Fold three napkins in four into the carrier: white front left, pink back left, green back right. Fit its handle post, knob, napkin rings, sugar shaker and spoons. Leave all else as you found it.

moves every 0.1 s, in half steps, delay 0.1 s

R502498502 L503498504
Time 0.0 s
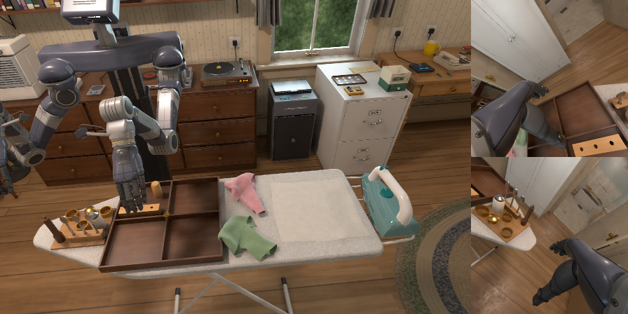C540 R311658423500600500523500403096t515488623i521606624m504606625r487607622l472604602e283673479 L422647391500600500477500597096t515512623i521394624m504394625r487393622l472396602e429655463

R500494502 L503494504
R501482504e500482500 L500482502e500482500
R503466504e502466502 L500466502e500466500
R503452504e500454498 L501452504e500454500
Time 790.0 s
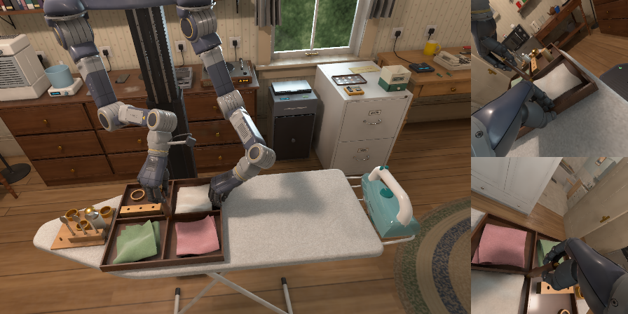C540 R438665403500600500465500406011t515533624i524558625m506558625r490543556l478542551e387633476 L482688421486599499599514507001t515461625i520445626m504445626r486444622l473450609e493635491

R498498502500560500500 Lt501481492i500513495r501505498
R498498502500560500500t501509497
R496498501500560500500i499496499m500495498
R496498503500558500500t500508498 Li499512496
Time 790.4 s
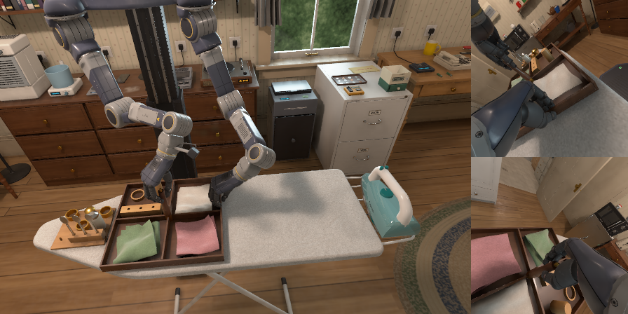C540 R438665403500600500426500432010t515533624i524558625m506558625r490543556l478542551e398626471 L482688421487599499599514507001t515461624i521445626m504444626r486444622l473450609e493635491

R496498503500552500500m500496498
R496498503502542500500
R498498502502532500500
R498498502500522500500i499497499
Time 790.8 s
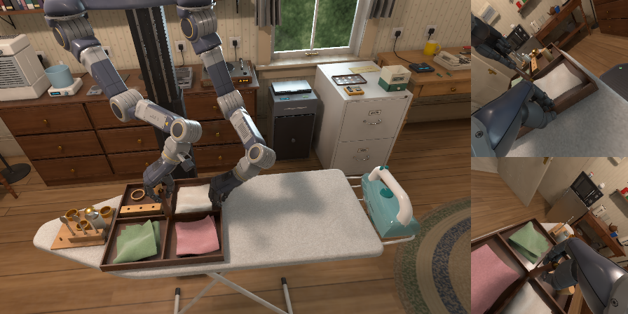C540 R438665403500600500406500466011t515532624i524558625m506558625r490543556l478542551e406617466 L482688421486599499599514507001t515461624i522445627m504444626r486444622l473450609e493635491

Rt501507498
R496498503
Rt502507498m500496498
Ri499498499
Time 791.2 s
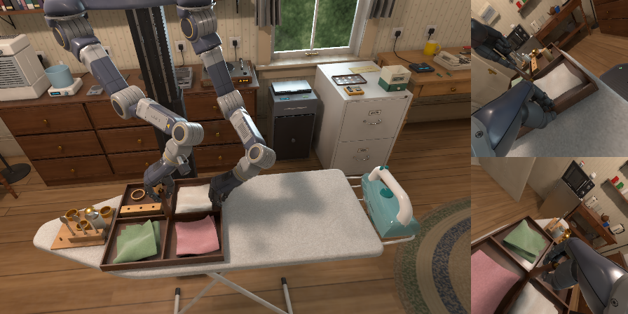C540 R438665403500600500403500475011t514532624i524558625m506558625r490543556l478542551e408614465 L482688421486599499599514507001t515461624i522445626m504444626r486444622l473450609e493635491

hold
hold
R496496501t502509498i499496499
Rt502509497
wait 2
Rt501505499i500498499m500498499
Rt500500501i500501500m500500501
Rt500499500i500502500m500502500
Rt500498500i500503500m500503500
Rt500497499i500504500m500504499
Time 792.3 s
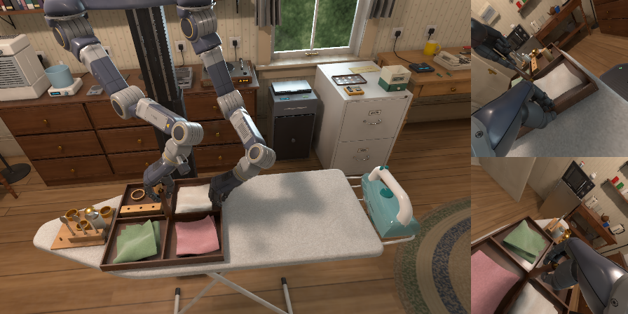C540 R438665403500600500403500475014t514530625i523560625m506559625r490543556l478542551e408614464 L482688421486599499599514507001t515461624i522446626m504444626r486444622l473450609e493635491

Rt500492500i500509500m500509500r500499502l500499501
Rt501490500i500512500m500512500r500500504l501497503
Rt501493500r500499503l501498505
Rr500498506
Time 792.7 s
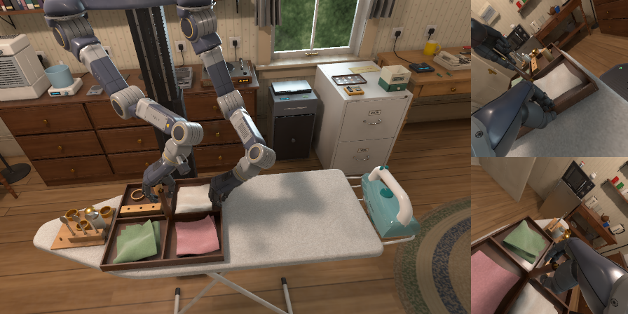C540 R438665403500600500403500475033t515522624i524570625m506570625r490542559l478540553e408614464 L482688421486599499599514507001t515461624i522446626m504444626r486444622l473450609e493635491

Rt500499500r500498505
Rr500500503l500501503
Rr500500502
Rr500500502l500500502
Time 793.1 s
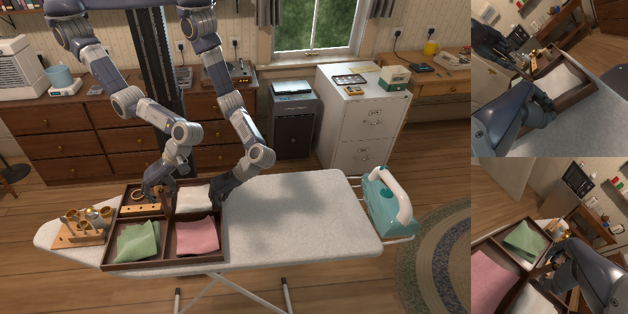C540 R438665403500600500403500475038t515520624i524573625m506573625r490541564l478540557e408614464 L482688421486599499599514507001t515461624i522446626m504444626r486444622l473450609e493635491

hold
R496500503500492500500r500500502l500500501
R496500503500478500500l501500501
R498498502500458498500
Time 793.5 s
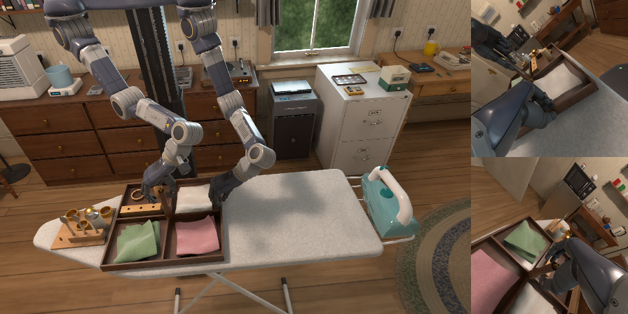C540 R438665403500600501404500471038t515520624i524573625m506573625r490541566l478540559e408614465 L482688421486599499599514507001t515461624i522446626m504444626r486444622l473450609e493635491

R498498502500440498500
R496498501500428500500l500499501
R496498501500418500500
R498500502500412500500
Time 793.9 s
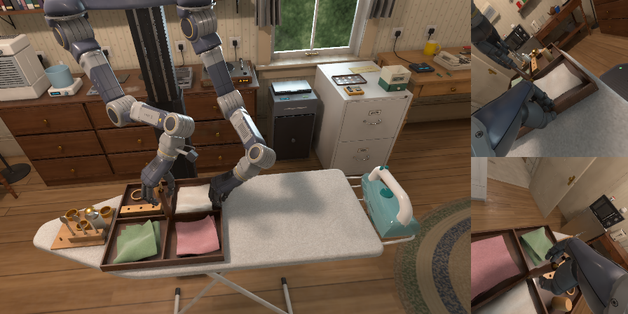C540 R438665403500600501429501430038t515520624i524573625m506573625r490541566l479539560e399625470 L482688421486599499599514507001t515461624i522446626m504444626r486444622l473450609e493635491

R498500502500410500500
R498500502500410498500
R496500503500410498500
R496500503500410500500
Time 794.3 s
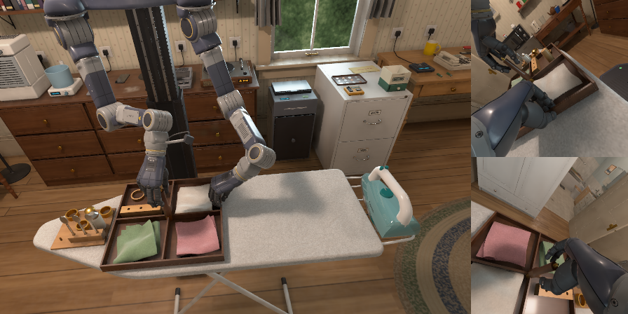C540 R438665403500600501490501401038t515520624i524573625m506573625r490541566l479539560e384635477 L482688421486599499599514507001t515461624i522446626m504445626r486444622l473450609e493635491

R498498502500410500500
R498498500500412498500
R496500501500412498500 Lt502481493i499512494m500505497r502506497
R496500501500410498500
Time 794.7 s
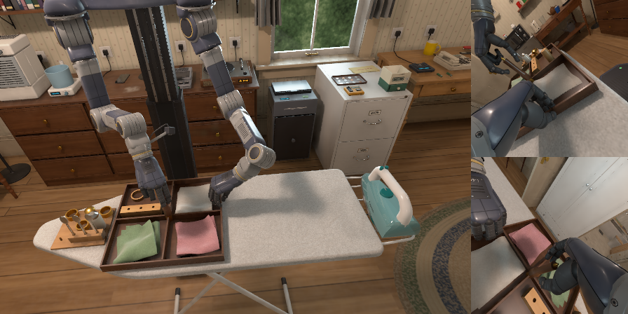C540 R438665403499600501555501416038t515520624i524573625m506573625r490541566l479539560e375638480 L482688421486599499599514507001t515461624i522446626m504445626r486444622l473450609e493635491

R498500500500410498500
R498500500502410500500
R498500502502408500500
R498498502502408500500e515462430
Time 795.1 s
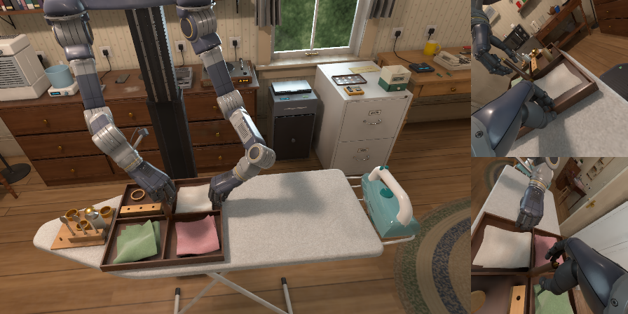C540 R438665403499600500595501470038t515520624i524573625m506573625r490541566l479539560e373635472 L482688421487599499599514507001t515461625i522446626m503445625r487445622l473450609e493635491

R496498503500410500500
R498496502502414498500
R498498500502422500500
R498498502500434500500
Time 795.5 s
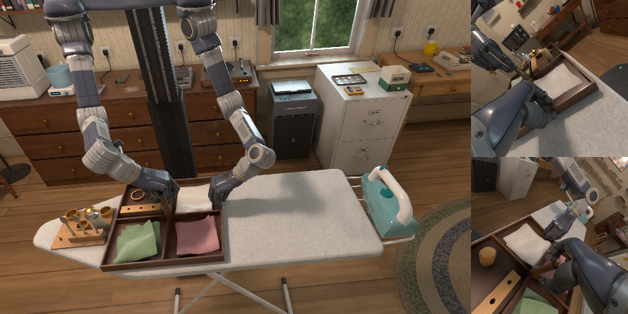C540 R438665403500600500594500535038t515520624i524573625m506573625r490541566l479539560e376626457 L482688421487599499599514507001t515461625i522446626m503445625r487445622l473450609e493635491

R499498504500450500500
R496496503500470500500
R496498503500488500500
hold
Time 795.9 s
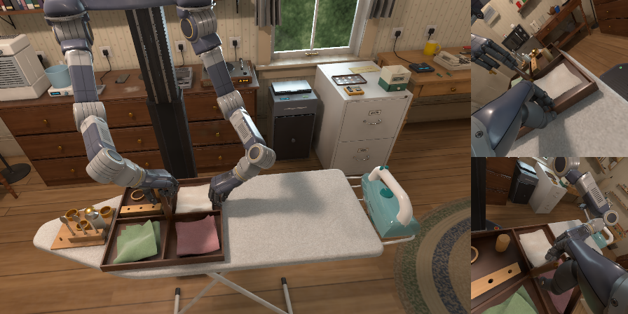C540 R438665403500600500577500563038t515520624i524573625m506573625r490541566l479539560e381616448 L482688421486599499599514507001t515461625i522446626m503445625r487445622l473450609e493635492

hold
hold
Rt500509500i500493500m500492500
Rt500512500i500489500m500488500
Rt500512500i500489500m500488500
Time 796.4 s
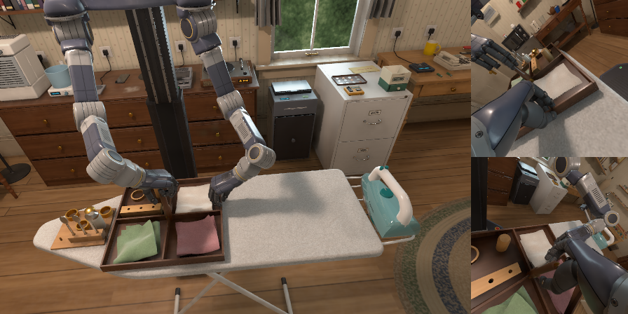C540 R438665403500600500577500563031t515524624i524570625m506569625r490541566l479539560e381616448 L482688421487599499599514507001t515461625i522446626m503445625r487445622l473450609e493635492

Rt500502500i500497500m500499500
Rt501507498i500497499m500497499r500500499l500501499
Rt501517495i499493498m500492497r500500497l501500497
Rt503526490i498487496m499486494l501500497
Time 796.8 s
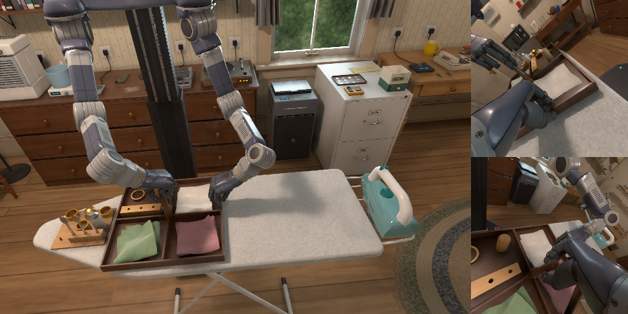C540 R438665403500600500577500563014t515533624i524562625m506562625r490541566l478539559e381616448 L482688421487599499599514507001t515461625i522446626m503445625r487445622l473450609e493635492

Rt503525489r500500497l501501497 Li498511496m501504498r500504498
Ri498489496m499487494r500500497l501501497
Rt502521492i499491497m500489495r500500497
Rt501515495i499493498m500491497r500500497l500500498
Rr500500497l500500498
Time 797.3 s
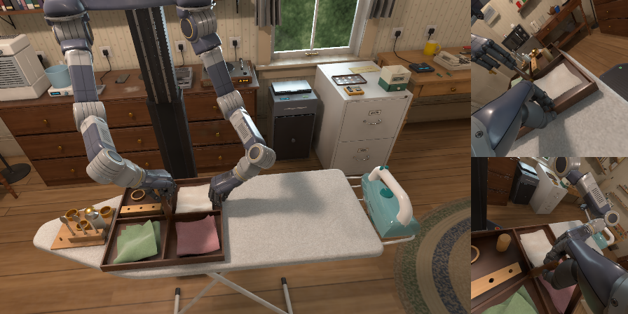C540 R438665403500600501577500563009t516536623i523560624m505560624r490540562l479540555e381616448 L482688421487599499599514507001t515461625i522445626m504445625r487444622l473450609e493635492

R499498504498506498500t501515495i499494498m500492497l500500498
R496498503498516498500t501514495i499495498m500493497r500501497l500501498
R496498503500528500500t501514495m500494497l500501498
R498498502500540500500t501513496i499496499
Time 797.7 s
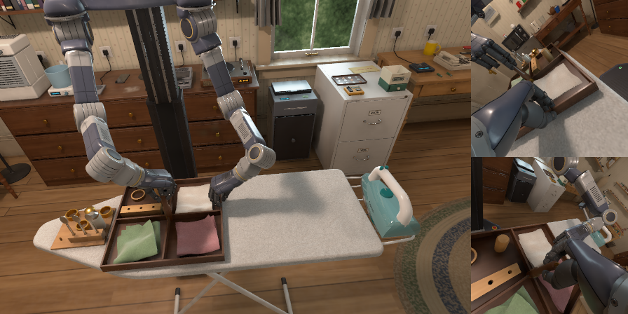C540 R438665403500600500581500559010t515535624i524559624m506560625r490541558l479540553e380618450 L482688421486599499599514507001t515461625i521445626m504445625r486444622l473450609e493635492

R498498502500548500500t501512496r499501499l500501499
R498498502500556500500t501513496
R498500502500560500500
R496500501500560500500r500501499
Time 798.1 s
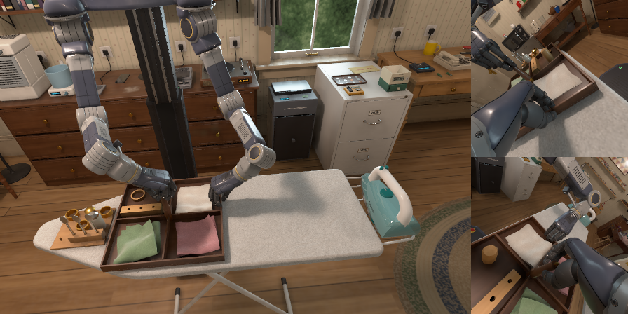C540 R438665403500600500596500527010t515535624i524560625m506560625r490542557l478542551e376626458 L482688421487599499599514507001t515461625i521445626m504445625r486444622l473450609e493635491

R496498501500560500500
R498500502498560500500
R498500502498560500500t501511496
R498500500500560500500
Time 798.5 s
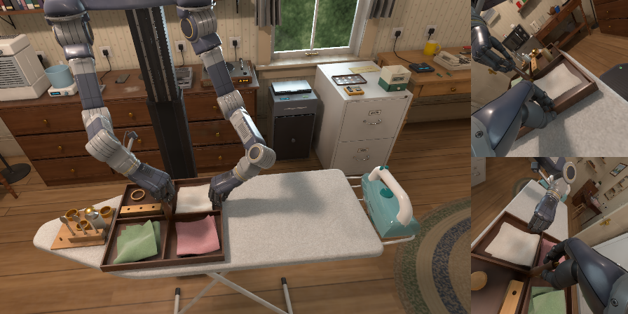C540 R438665403500600500598500481010t515535624i524560625m506560625r490543556l478542551e373633469 L482688421486599499599514507001t515461625i521445626m504445625r486444622l473450609e493635491

R498500500500562500500
R498498500500562500500m500494498
R498498500500560500500t501514495i499494498m500493497
R498498500498560500500t501512496i499495498m500494498
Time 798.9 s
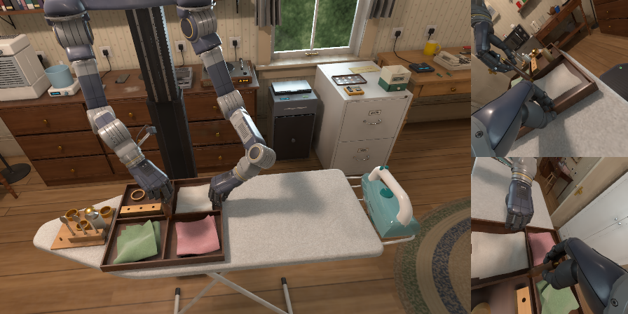C540 R438665404500600500579500439010t515535624i524560625m506560625r490543556l478542551e373637477 L482688421486599499599514507001t515461625i521445626m504445625r486444622l473450609e493635491

R498498500498562500500t501514495i498494498m500493497
R496498501500562500500t501516494i498493498m500492497
R496498499500560500500t502519493i498492497m500491496
R496500499500560500500t501515495i499493498m500493497
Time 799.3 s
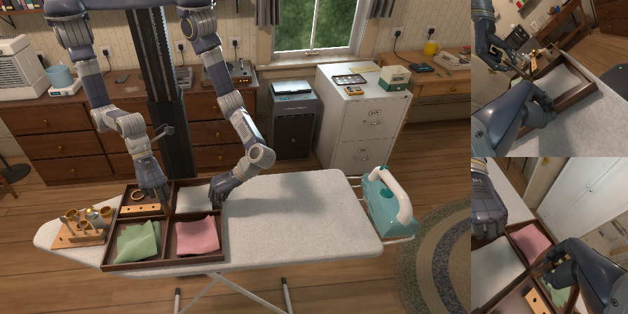C540 R438665404500600500543500410010t515535624i524560625m506560625r490543556l478542551e375638481 L482688421486599499599514507001t515461624i521445626m504445625r486444622l473450609e493635491

R496500499500562500500t501513496i499495498m500494498
R496498501500562502500t501515495i499494498m500494497
R496498501500562502500t501517494m500493497
R494500499500562500500i498493498
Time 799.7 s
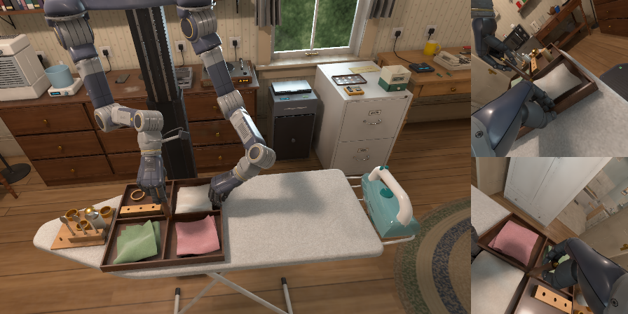C540 R438665404500600500499500400010t515535624i524559625m506559625r490543556l478542551e381636479 L482688421486599499599514507001t515461624i521445626m504444625r486444622l473450609e493635491

R494500501500560500500
R494500501500560502500i498494498
R494500501502562502500
R494500501502562500500t502516494
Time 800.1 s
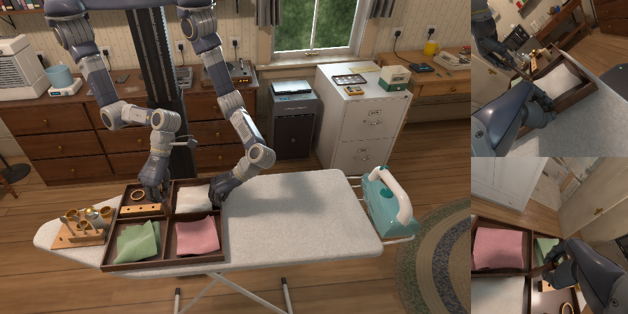C540 R438665403500600499455500411010t515535624i523559625m506559625r490543556l478542551e390632475 L482688421486599499599514507001t515461624i521445626m504444625r486444622l473450609e493635491

R492500502500562500500
R492498502502562502500
R494498501502558502500
R495498503502554500500
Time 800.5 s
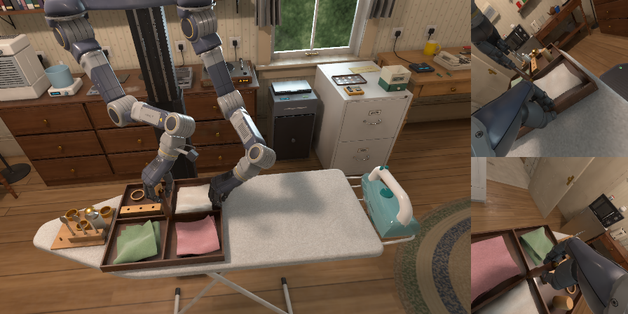C540 R438665403500600500419500441010t515534624i523559625m506559625r490543556l478542551e400624470 L482688421486599499599514507001t515461624i521445626m504444625r486444622l473450609e493635491

R495498503502546500500
R495500503502534500500
R495498503500520500500
hold
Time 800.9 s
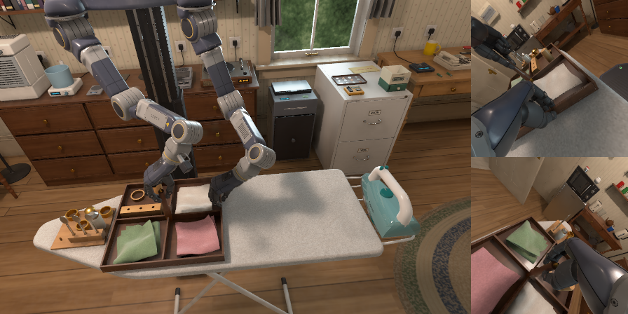C540 R438665403500600500404500471010t515534624i523559625m506559625r490543556l478542551e408615466 L482688421486599499599514507001t515461624i521445626m504444625r486444622l473450609e493635491

R495498503502502502500
hold
hold
hold
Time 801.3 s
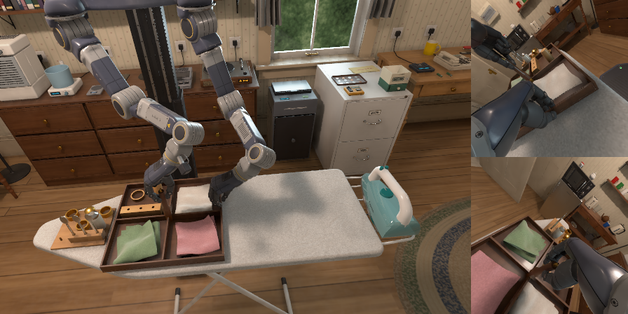C540 R438665403499600500403499475010t515534624i523559625m506559625r490543556l478542551e409614465 L482688421486599499599514507001t515461624i521445626m504444625r486444622l473450609e493635491

Rt501509497i500497499m500497499
Rt499500500i500499500m500499500 Lt503481492i499513495l499500500
Rt500499500i500502500m500502500
R495500503t500498500i500503500m500503500
Rt500497500i500505500m500504500
Rt500493499i500509500m500509500r500499502l500499501
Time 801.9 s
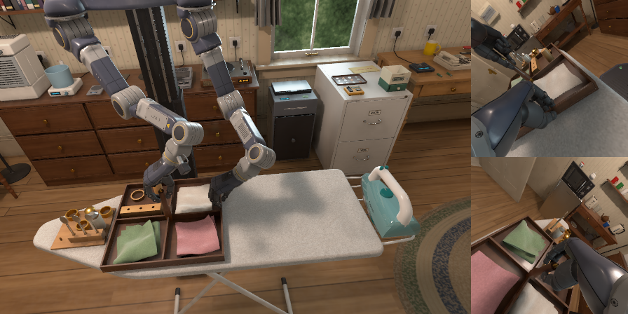C540 R438665403499600500403499475016t515530624i523561625m506561625r490543556l478542551e409614465 L482688421486599499599514507001t516461624i522445626m504444625r486444622l472450609e493635491

Rt500489499i500510500m500511500r500497503l501497503
Rt500491500i500508500r500498506l501498505
Rt500495501i500505501r500499504l500499503 Lt502481493m500504499r501505498l501500500
Rr500500503l500500502
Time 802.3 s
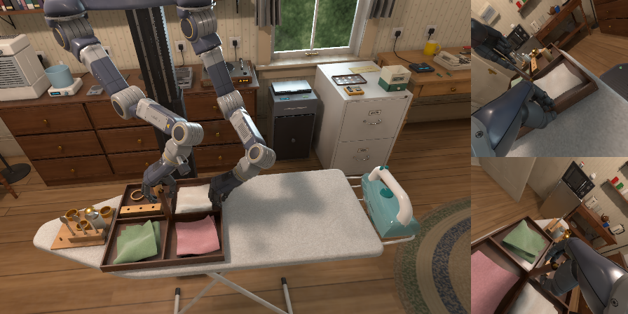C540 R438665403499600500403499475036t514520624i523572625m507572625r490540561l479539555e409614465 L482688421486599499599514507001t516461624i522445626m504444625r486444622l472450609e493635491

Rm500501500r500500502l500500502
Rr500500502
R496498503500492498500r500500502
R496498503500478498500r500500502l501500502
R496498503500460500500r500500502
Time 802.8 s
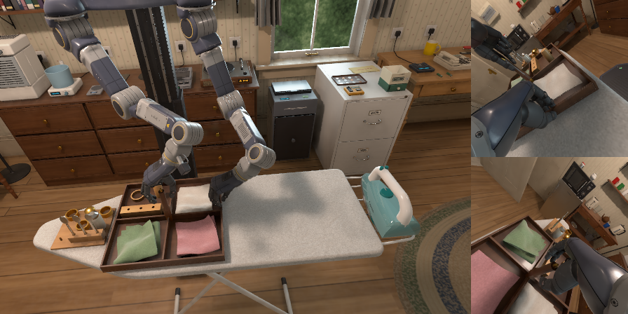C540 R438665403500600500404500473038t514520625i523573626m507573625r490540564l478539557e408615465 L482688421486599499599514507001t516461624i522445626m504445626r487444622l473450608e493635491

R498498502500442500500r500500502
R498500502500428500500l500500501
R496500501500416500500l500500501
R496500501500412500500 Lm501505498l499499500
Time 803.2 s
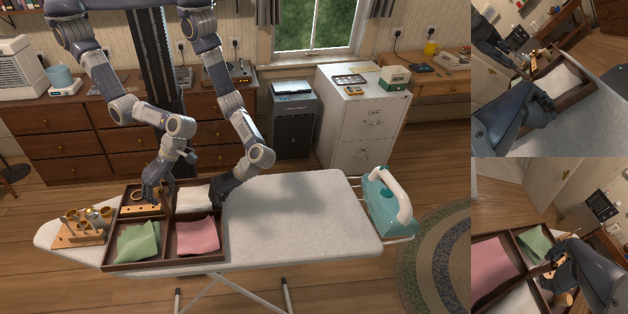C540 R438665403500600501423500436038t514520625i523573626m507573625r490540566l479539559e399625471 L482688421486599499599514507001t516461625i522446626m504445626r487445622l473450608e493635491

R498498502500410500500
R498498502500410500500
R496500503500410498500
R496500503500410498500
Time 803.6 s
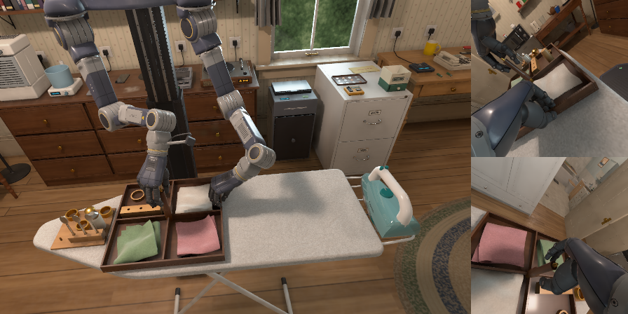C540 R438665403499600501481501402038t514520625i523573626m507573625r490540566l479539559e384635478 L482688421486599499599514507001t516461625i522446626m505445626r487445622l473449608e493635491

R498498502500410500500
R498500500500410500500
R496500501500412500500
R496500501500412498500
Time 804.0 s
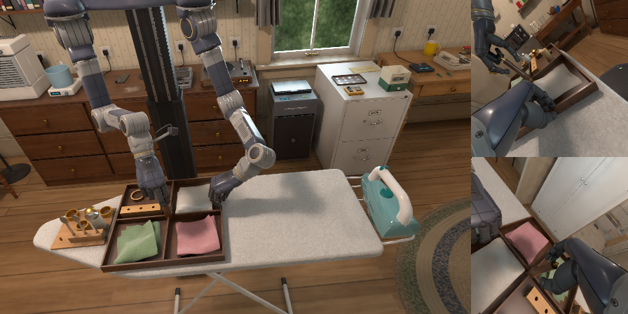C540 R438665403499600500548501412038t514520625i523573626m507573625r490540566l479539559e375638481 L482688421486599499599514507001t516461625i522446626m505445626r487445622l472449608e493635491

R498498500500410498500
R498500500502408500500
R498500502502408500500
R498498502502410500500
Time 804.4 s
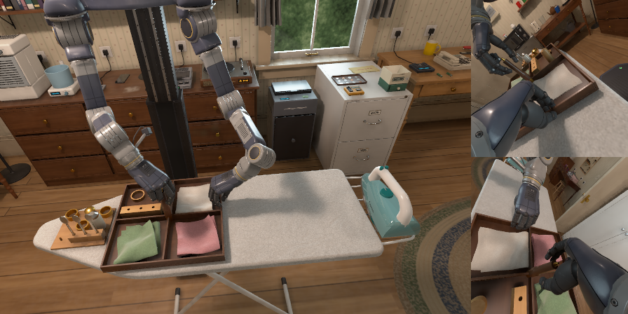C540 R438665403499600499593501462038t514520625i523573626m507573625r490540566l479539559e373635473 L482688421487599499599514507001t516461625i522446626m505445626r487445622l472449608e493635491

R496498503500410500500
R496498503500414500500
R496498501502422500500
R498498500502434500500
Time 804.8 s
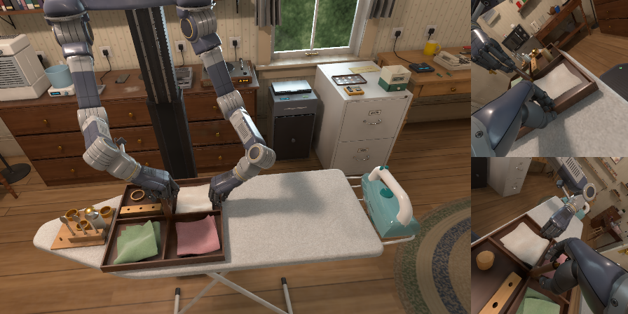C540 R438665403499600499596501528038t514520625i523573626m507573625r490540566l479539559e375626458 L482688421486599499599514507001t516461625i522446626m505445626r487445622l472449608e493635491

R498498502500450500500
R499498504500470500500
R496498503500488500500
R496498503
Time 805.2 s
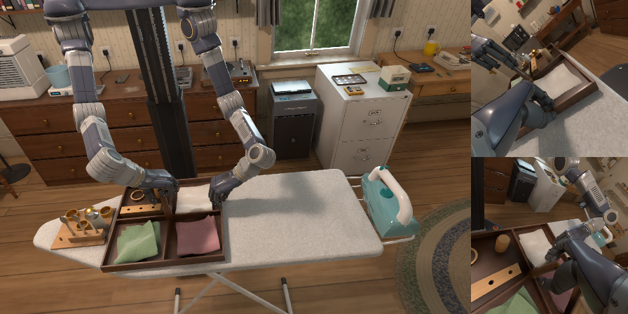C540 R438665403500600500578501562038t514520625i523573626m507573625r490540566l479539559e380616449 L482688421486599499599514507001t516461625i522446626m505445626r487445622l472449608e493635492

hold
hold
Rt501509500i500491500m500492501
Rt501513500i500487500m500489501
Rt500513500i500487500m500488500
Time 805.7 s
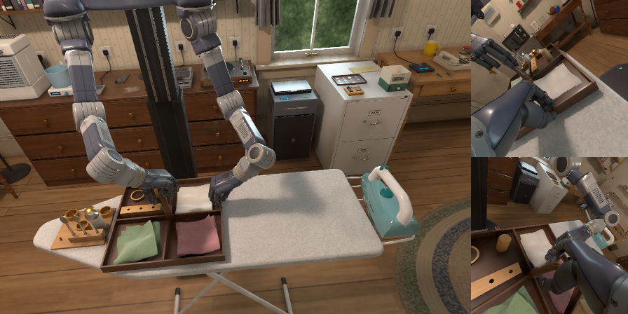C540 R438665403500600500577501563036t515521625i523572626m507572625r490540566l479539559e380616448 L482688421486599499599514507001t516461625i522446626m505445626r487445621l472449608e493635492

Rt500505499m500493499
Rt500504499m500495499
Rt500504499i500497499 Lt503480492
Rt501509498i499495498m499495498r500500497l500500497
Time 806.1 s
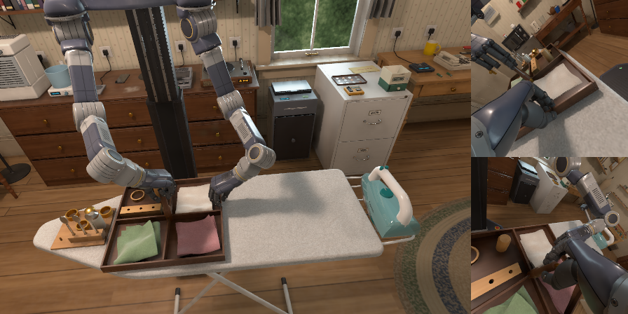C540 R438665403500600500577501563013t515533624i524559626m507561626r490540566l479539559e380616448 L482688421486599499599514507001t516461625i522446626m505445626r487445622l472449608e493635491

Rt501512496i499493497m499493497l501500497
Ri499495498r500500497
Ri499494498m500492497r500500497l501501497
R498498502t501510497r500500497
R500498502
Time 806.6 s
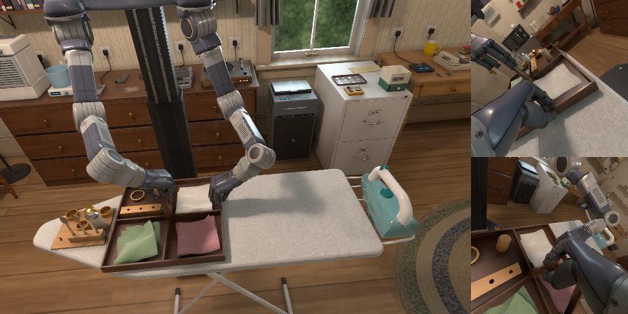C540 R438665403500600500577501563010t515534624i523558625m506561625r490540562l479540555e380616448 L482688421486599499599514507001t516461625i522446626m505445626r487445622l472449608e493635491

R500498502500506500500t501511497r500500497l500500498
R498498502500514498500i499495499m500493497l500500498
R498498502500526498500
R498498502500538500500t501510497i499496499m499494497r500501498l500501498
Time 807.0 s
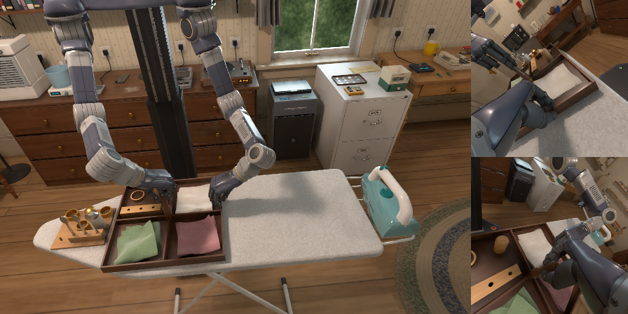C540 R438665403500600500582500557010t515534624i523557625m507560625r490540559l479540553e380618449 L482688421486599499599514507001t516461625i522446626m505445626r487445621l472449608e493635491

R498498502500546500500t501509498i500497499
R498500502500552500500t501508498m499495498
R498500500500556500500i500498499m500495498r499501499l500501499
R496500501500558500500
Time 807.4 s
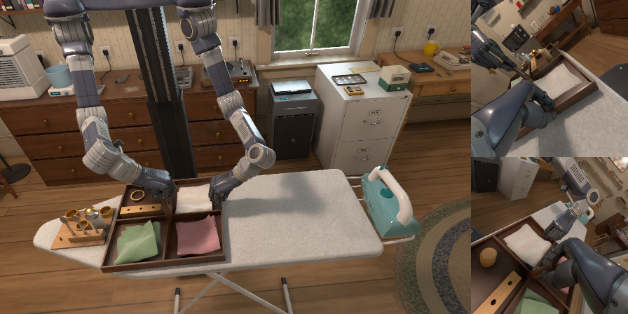C540 R438665403500600500597500524010t515534624i524557625m506560625r490541557l478541551e376625457 L482688421486599499599514507001t516461625i522446626m505445626r487445621l472449608e493635491

R496500501498558500500t500507498m500496498r500502499
R498500500498556500500
R498498502500556500500i499496499m500494498r500501500
R496498503500556500500t501509498
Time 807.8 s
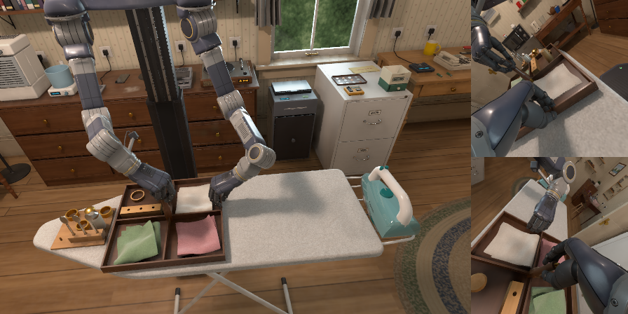C540 R438665403500600500598500481010t515534624i524558625m506561625r490543556l478542551e373633467 L482688421486599499599514507001t516461625i522446626m505445626r487445621l472449608e493635491

R496500501500556500500t501508498r499501500
R498500500500558500500t501506498
R498500500500558500500 Lm500505497r501505498
R496500501500556500500t500505498i499497499m500495498l500500501
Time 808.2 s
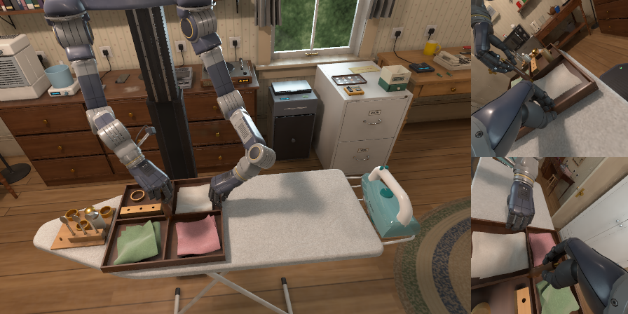C540 R438665403500600500581500441010t515534624i524558626m506561626r490543556l478542551e373637476 L482688421486599499599514507001t516461625i522446626m505445626r487445621l472449608e493635491

R496500501500556500500m500496498r500499501
R496500501500558502500t500506498m500495498
R495498503500558502500t500509498i498496499m499494498
R494498501498558500500t501511497i498494498m499493497r500500499
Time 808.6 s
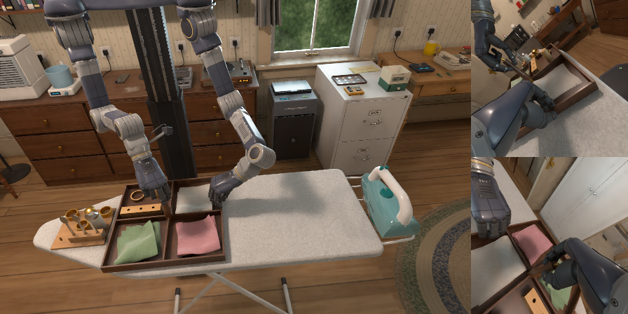C540 R439665403500600501548501412011t515534624i524558626m507561625r490542557l478542552e374638480 L482688421486599499599514507001t516461624i522446626m505445625r487445621l472449608e493635491

R494500501498558500500r500501499
R494500501500556502500l501500499
R494500501502556502500t500509497i499495498m500495498
R494498501500558502500r500500499
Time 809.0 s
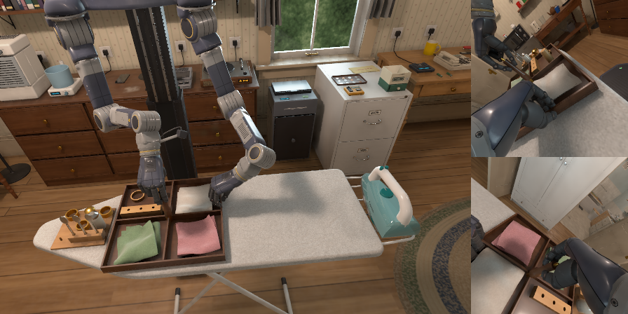C540 R439665403500600500508500400010t516534624i524558626m506560625r490543557l478542551e378637480 L482688421486599499599514507001t516461624i522446626m505445625r487445622l472449608e493635491

R494498501500558502500
R492500502500558500500
R495500503500558500500
R495500503502558502500
